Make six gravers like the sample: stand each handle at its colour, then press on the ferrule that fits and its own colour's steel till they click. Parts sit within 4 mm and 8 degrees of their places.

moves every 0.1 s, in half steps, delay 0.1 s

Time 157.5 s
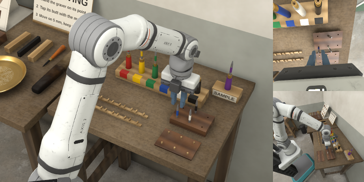C543 R535743493500600500587500450019e481635435

R500546500
R500538500
R500526500
R500514500
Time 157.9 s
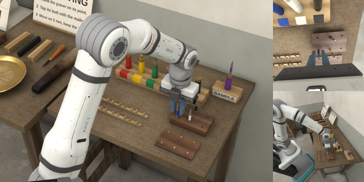C543 R535750493500600500587500450019e483637437

hold
hold
R500500500500502500481
hold
R500500500500500500500
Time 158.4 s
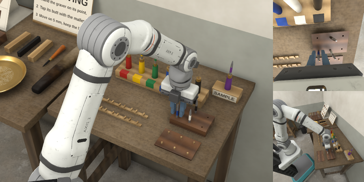C543 R535752493500600500586500449019e484637438

hold
hold
hold
R500496500
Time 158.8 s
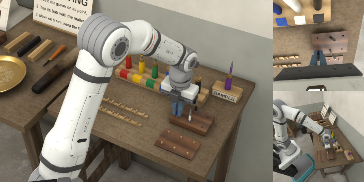C543 R535752493500600500586500450006e484637438

R500482500
R500464500
R500434503
R500410513
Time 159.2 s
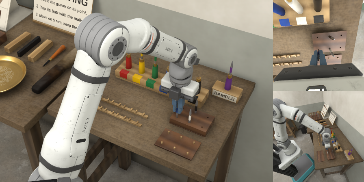C543 R535745493500600500586500450006e481636436

R496404537
R493412562
R491434589
R489454605
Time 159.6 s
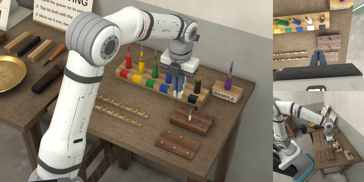C543 R534727504500600500586500449006e478635437

R488470614
R486478615
R487490607
R489504595
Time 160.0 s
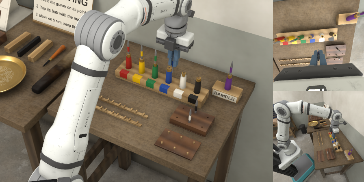C543 R531722524500600499586500449006e481641447

R492520565
R498528532
R500520510
R500508503
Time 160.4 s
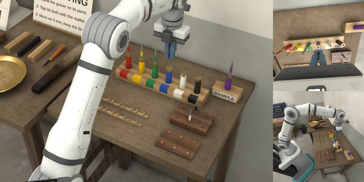C543 R530726536500600500586500449006e483648457

hold
hold
hold
R502502499
R503504500
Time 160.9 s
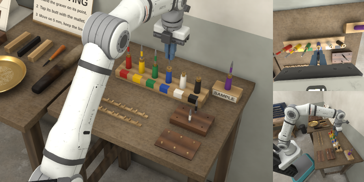C543 R530727536500600500586500449006e483648458

R501508502
R500510500
R499510498
R500510500
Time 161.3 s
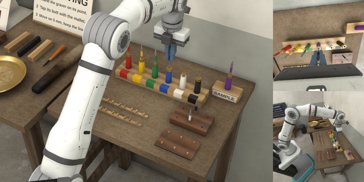C543 R530729536500600500586500449006e484649458

R500512500
R500514500
R500512500
R500510500
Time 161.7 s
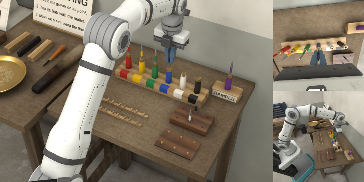C543 R530731536500600500586500449006e484649459

R500510500
R500510500
R500512500
R500512500
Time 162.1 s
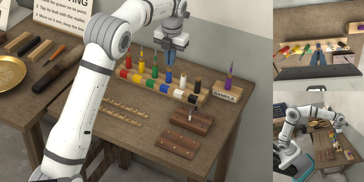C543 R530733536500600500586500449006e484649459

R499512498
R500514500
hold
R500510500
R500504500
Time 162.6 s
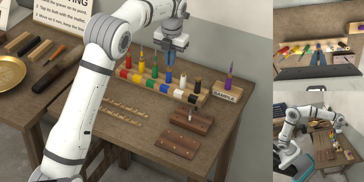C543 R530734536500600500586500449006e484650459

R500500500
hold
hold
R500500500500500500514
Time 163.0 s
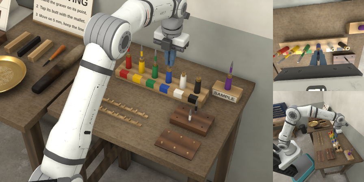C543 R530734536500600500586500449006e484650459

R500500500500500500513
hold
hold
R499498496
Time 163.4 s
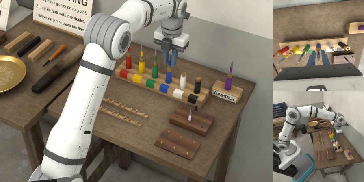C543 R530734536500600500586500449019e484650459

R492494483
R480488465
R464478442
R457472422
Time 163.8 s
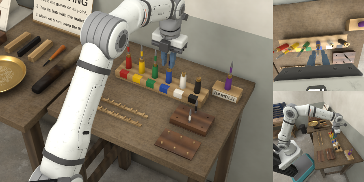C543 R528732532500600500586500449019e483647456

R459472410
R474482409
R509502411
R544518417
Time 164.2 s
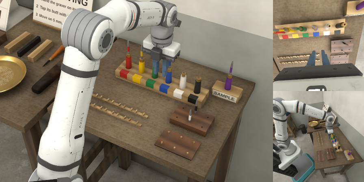C543 R521728514500600501586500450019e475636442

R571530419
R577534419
R576534422
R570532430
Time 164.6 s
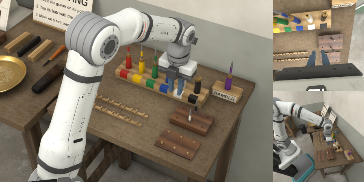C543 R535734497500600500586500450019e478634435

R553524448
R536516464
R516506482
R505502493
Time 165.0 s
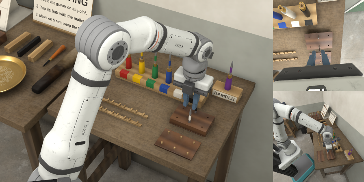C543 R545739487500600500586500450019e484635432

hold
hold
R500512500
R500526500
R500540500
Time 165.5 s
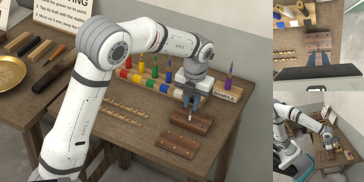C543 R545740487500600500586500450019e484636433

R501546502
R500546500
R500538500
R500526500
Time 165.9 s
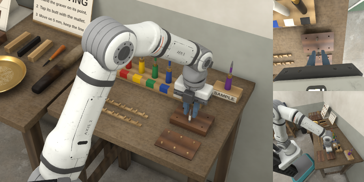C543 R545749487500600500586500450019e488638436

R500514500
hold
hold
R500500500500500500481
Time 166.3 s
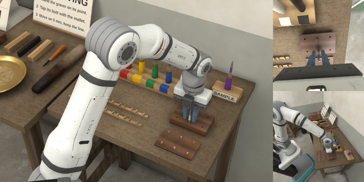C543 R545752487500600500586500450019e488639437

hold
hold
hold
hold
hold
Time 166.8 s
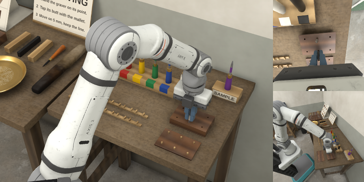C543 R545752487500600500586500450007e488639437

R500496500
R500482500
R500464500
R501436504
R499414511
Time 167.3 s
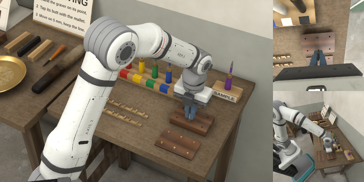C543 R545747487500600500586500450006e486637434

R498404532
R497410558
R496432585
R494454602
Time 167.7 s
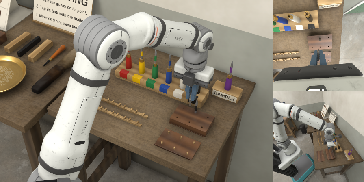C543 R544729496500600500586500449006e483636436

R494470612
R495476613
R494488606
R493504592
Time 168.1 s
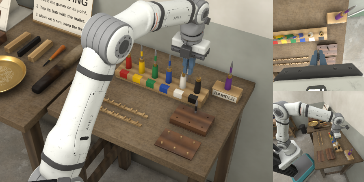C543 R543722518500600499586500449006e487644449

R495522562
R499528531
R500520510
hold
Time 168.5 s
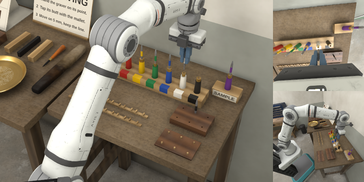C543 R542726529500600500586500449006e489649455

hold
hold
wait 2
R500502500
R502504499
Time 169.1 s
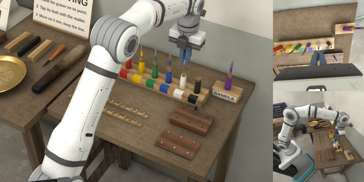C543 R542727529500600500586500449006e489649455

R502508499
R502510499
R500512500
R500512500
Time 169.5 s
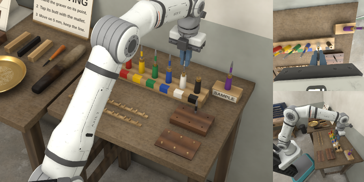C543 R543729529500600500586500449006e489649455

R500510500
R500510500
R500512500
R500512500
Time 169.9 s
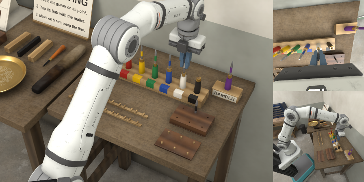C543 R543731529500600500586500449006e489650456

R499512498
R499512498
R500512500
R500512500
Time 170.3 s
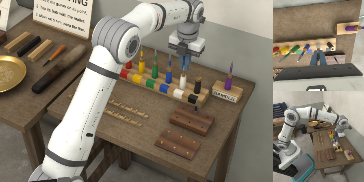C543 R543734529500600500586500449006e489650456

R500512500
R500512500
hold
R500510500
R500504500
R500500500
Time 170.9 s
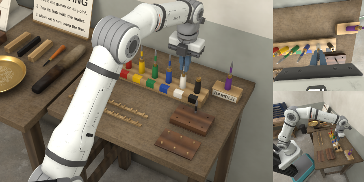C543 R543734529500600500586500449006e490650456

hold
hold
R500500500500500500514
R500500500500500500513
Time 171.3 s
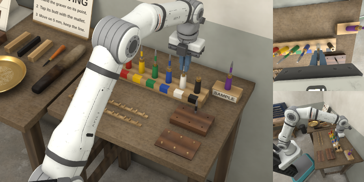C543 R543734529500600500586500449008e489650456

hold
hold
R499498496
R492496483
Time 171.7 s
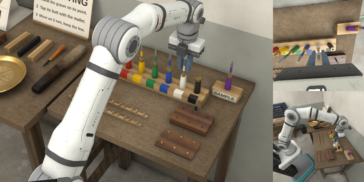C543 R543734529500600500586500449019e489650456

R481494466
R469490441
R468492421
R493500414
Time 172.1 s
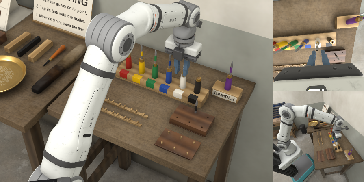C543 R538733518500600500586500449019e484642448

R527512418
R556524425
R565528434
R556524448
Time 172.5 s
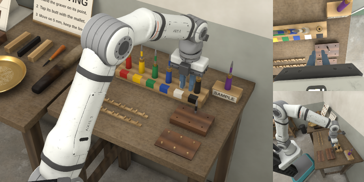C543 R546736503500600500586500449019e487640441

R540516466
R518506484
hold
R502500499
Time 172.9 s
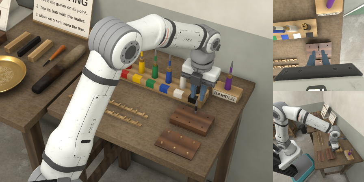C543 R551738498500600500586500450019e490641440

hold
hold
hold
R498512501
R498526501
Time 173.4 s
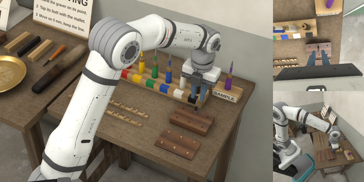C543 R551738498500600500586500450019e490641440

R499542498
R500546500
R499544498
R500538500
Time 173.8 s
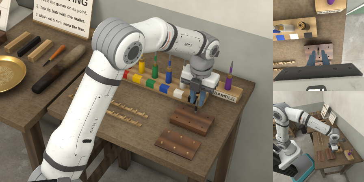C543 R551747498500600500586500450019e492643442

R500526500
R500514500
hold
R500502500
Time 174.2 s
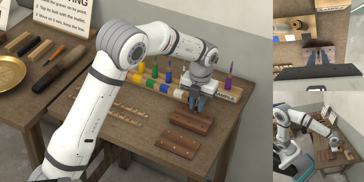C543 R551751498500600500586500450019e493644443

R500500500500500500481
hold
hold
hold
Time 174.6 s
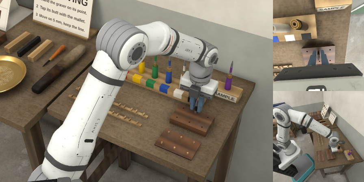C543 R551752498500600500586500450007e493644443

hold
hold
R500498500
R500482500
R501462502
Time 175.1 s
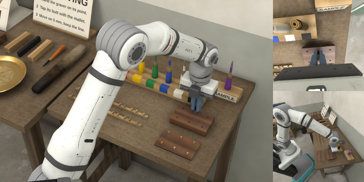C543 R551751498500600500586500450006e493644443

R501434507
R501414517
R502408544
R504418573
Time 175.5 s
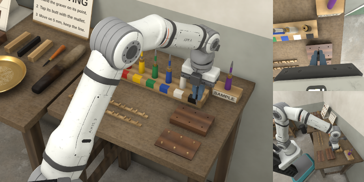C543 R551737500500600500586500449006e490641441

R508438591
R512456590
R514482570
R514504547
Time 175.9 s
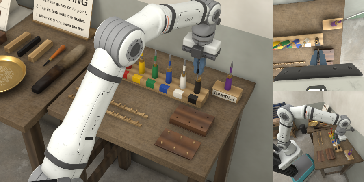C543 R553725519500600499586500449006e493648450

R510510523
R505504509
hold
hold
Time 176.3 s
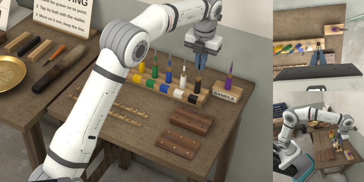C543 R555727522500600500586500449006e494650453

hold
R500502497
R502504499
R500508500
R501510502
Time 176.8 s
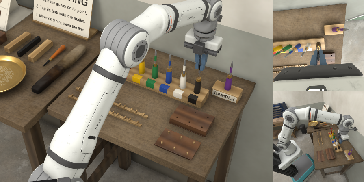C543 R555727522500600500586500449006e494650453

R500512500
R500512500
R500512500
R500512500
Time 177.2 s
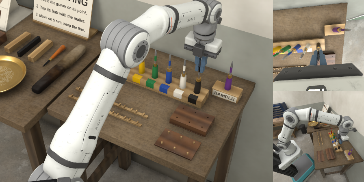C543 R555730522500600500586500449006e495651453

R500512500
R499510498
R500510500
R500510500
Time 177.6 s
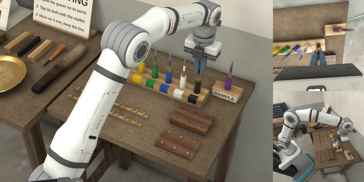C543 R555732522500600500586500449006e495651454

R500512500
R500512500
R500514500
R500514500
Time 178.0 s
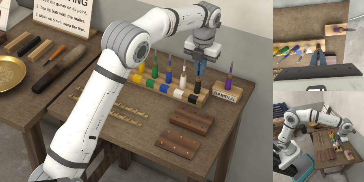C543 R555734522500600500586500449006e495652454

R500514500
R500512500
R500506500
R500502500
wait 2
